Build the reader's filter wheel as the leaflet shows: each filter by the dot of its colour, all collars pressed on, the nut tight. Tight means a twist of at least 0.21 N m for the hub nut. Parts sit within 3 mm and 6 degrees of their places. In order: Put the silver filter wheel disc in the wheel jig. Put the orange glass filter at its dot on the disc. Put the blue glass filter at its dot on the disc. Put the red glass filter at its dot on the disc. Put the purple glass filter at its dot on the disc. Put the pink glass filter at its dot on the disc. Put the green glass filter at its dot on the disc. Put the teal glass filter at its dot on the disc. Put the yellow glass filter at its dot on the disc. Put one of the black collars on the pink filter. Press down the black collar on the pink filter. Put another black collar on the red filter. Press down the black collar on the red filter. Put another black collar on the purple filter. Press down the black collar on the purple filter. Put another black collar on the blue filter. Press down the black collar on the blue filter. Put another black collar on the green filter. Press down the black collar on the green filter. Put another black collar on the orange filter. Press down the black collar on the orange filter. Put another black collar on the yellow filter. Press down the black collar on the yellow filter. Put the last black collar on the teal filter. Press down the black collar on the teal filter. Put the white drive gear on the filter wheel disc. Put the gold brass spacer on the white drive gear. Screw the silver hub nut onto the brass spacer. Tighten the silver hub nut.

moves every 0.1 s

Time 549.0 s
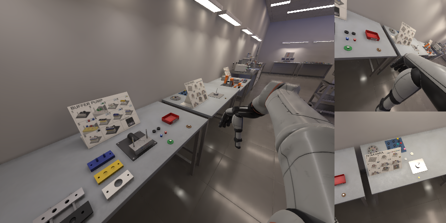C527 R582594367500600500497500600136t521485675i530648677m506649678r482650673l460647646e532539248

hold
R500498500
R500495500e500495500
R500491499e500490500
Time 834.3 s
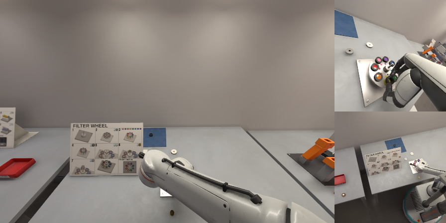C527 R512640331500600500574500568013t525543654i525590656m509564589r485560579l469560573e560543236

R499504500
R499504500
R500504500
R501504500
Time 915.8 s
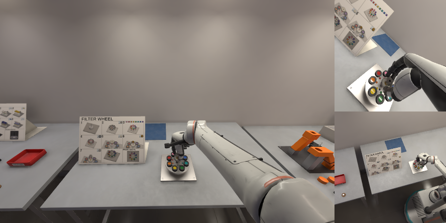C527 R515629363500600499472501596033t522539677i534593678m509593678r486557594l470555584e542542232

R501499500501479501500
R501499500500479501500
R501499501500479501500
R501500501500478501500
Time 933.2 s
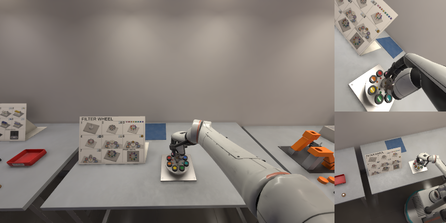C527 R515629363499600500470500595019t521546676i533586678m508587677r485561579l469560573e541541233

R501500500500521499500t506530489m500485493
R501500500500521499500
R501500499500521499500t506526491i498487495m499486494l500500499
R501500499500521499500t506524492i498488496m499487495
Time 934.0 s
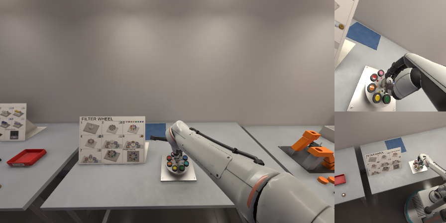C527 R515629363500600500530500595017t520547676i534584677m508586677r485561579l468560572e547541235

Rm499484493
Rt508531489
hold
hold
R503499500499518500500
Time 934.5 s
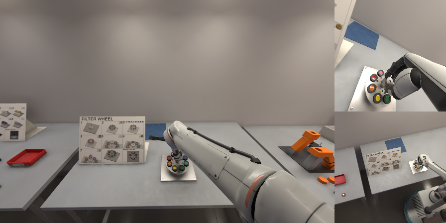C527 R515629363500600501531499595017t520547676i534584677m508586677r485561579l468560572e547541236

R503499500499535500500
R503499500500534499500
R503499500500519499500
Rt511531489i496485495
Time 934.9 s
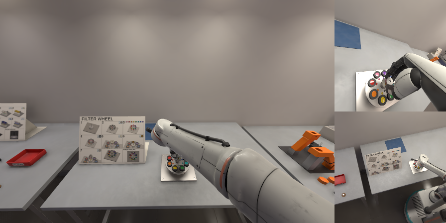C527 R515629363500600502566499575016t518547676i535584677m508586677r485561579l468560572e545539245

hold
hold
Rt513531488
hold
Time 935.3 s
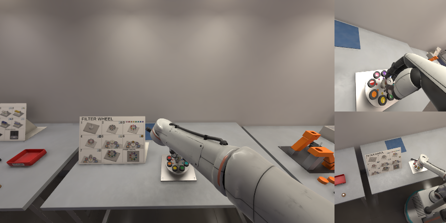C527 R515629363500600501566499575016t518547676i535584678m508585677r485561579l468560572e545539246

R503499499499502500500
hold
Rt514532488i496485494
R504499499499509500500
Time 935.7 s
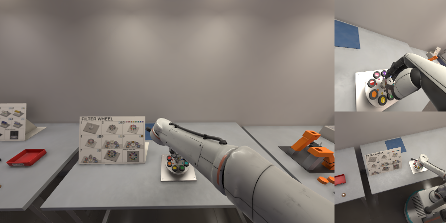C527 R515629363500600501567499574016t519547676i535584678m508585677r485561579l468560572e545539246

R504499499499529500500
R503499499499540500500
R503499499499526499500
hold
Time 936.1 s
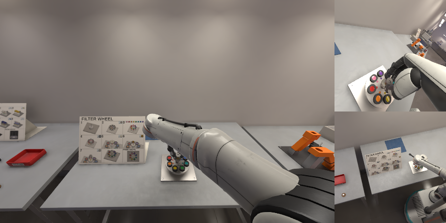C527 R515629363501600501590499543017t518546676i535583677m508585677r485561579l468560572e539538257

hold
Rt515533487
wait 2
R503499498499510500500t516533487
R502499498499518500500
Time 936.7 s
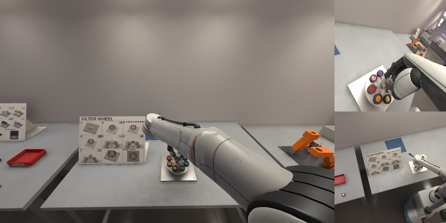C527 R515629363501600500591499542017t519546676i535584677m508585677r485561579l468560572e538538259

R502499499499521500500
R501499499499520500500
R501499498499513500500t518533487
hold
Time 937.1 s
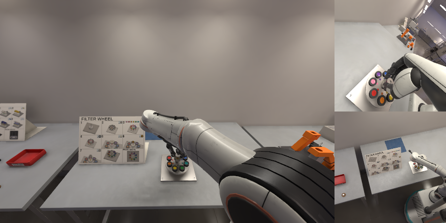C527 R514629364501600500599499517013t531550675i534582677m508587678r485561579l468560572e533539266

Rt501526491m500482492
R500499495499502501500t487514495i498491496m500486494
Rt486512496i498489496m500486494
Rt486513495m500485494
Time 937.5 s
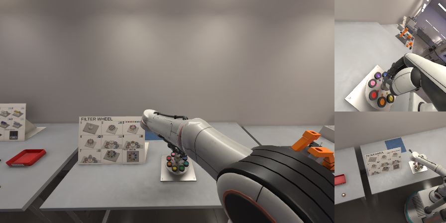C527 R515629364501600500599499515000t539565670i533580676m508584677r485561579l468560572e533539267

R499499494i498488496
Rt487514494m500484493
Rt491514495
Rt490505499i498495498m500491496r500499502l501498503
Rt489486504i500507501m501503499r500498506l501498504
Rt488473506i501513501m501511500r501495510l501497510
Rt486470506i501514501m501512500r500497511l501498506
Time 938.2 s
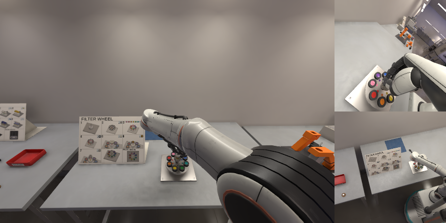C527 R515629364501600500599499515010t537556673i533585677m508588677r486559585l469557577e533539267

Rt484473504i500511501m501511501
Rt488489500m500504500r500500503l500500502
Rt495500499m500500501r500500502l500500502
Rt499505499m500498500l501500502
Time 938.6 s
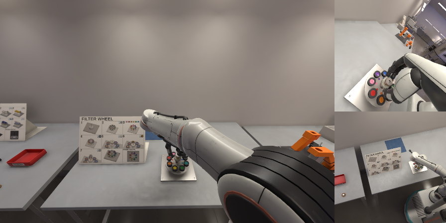C527 R515629363501600500599499515043t520532677i533596678m509597678r486557593l469556582e533539267

Rm500499500l501500502
R502499499
R502496499l500499502
R501492499
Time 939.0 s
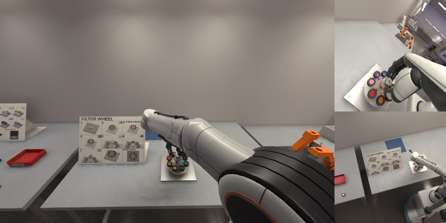C527 R515628363501600499599500514039t521536676i533596678m509596678r486557594l470556584e533539267

R501488499
R501485499500499500500l501500500
R504481498500496500500
R506476497500493500500
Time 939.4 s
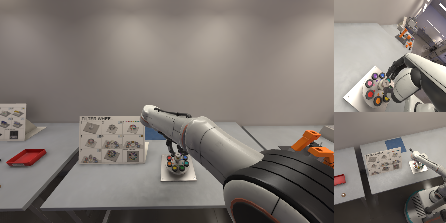C527 R515623363501600499599499516039t521536676i533596678m509596678r486557594l470555585e535538264

R509473496500490500500
R511472495500488500500
R513473494500486500500
R513476494501486500500
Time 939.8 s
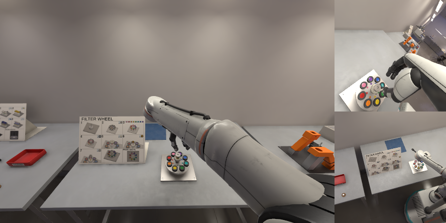C527 R520610361501600499594500535039t521536676i533596678m509596678r486557594l470555585e540538254

R511484495501488500500
R510491496500489500500
R507497497500492500500
R505498498501495500500
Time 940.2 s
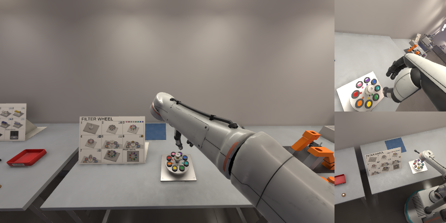C527 R524605359500600500587500550039t521536676i533596678m509596678r486557594l470555585e544539246

hold
hold
R500500500500500500500
hold
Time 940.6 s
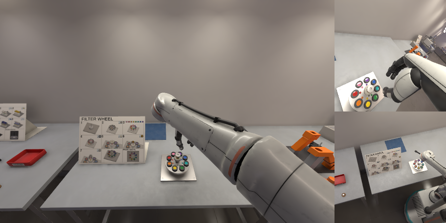C527 R524605359500600501586499552039t521536676i533596678m509596678r486557594l470555585e545539244

hold
hold
hold
R501500500
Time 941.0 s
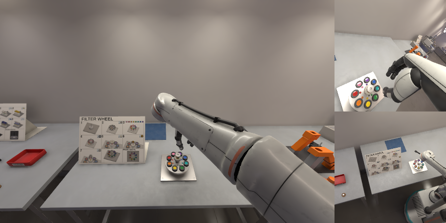C527 R524605359500600500586500552039t521536676i533596678m509596678r486557594l470555585e545539244

hold
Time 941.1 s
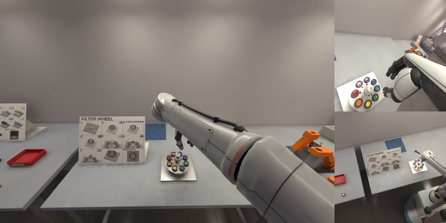C527 R524605359500600500586499552039t521536676i533596678m509596678r486557594l470555585e545539244

hold
R501499500
hold
hold
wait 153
done
